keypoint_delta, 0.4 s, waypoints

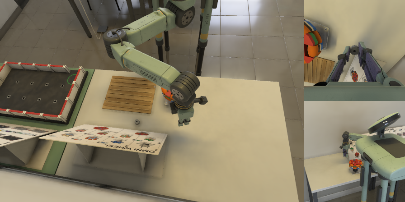R 44 724 299, 0 100 -1, 19 -1 -98, 22. Base. Camera 838, -10 88 47, 99 12 0

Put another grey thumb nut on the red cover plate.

R507458606493499473509500532 B500500500
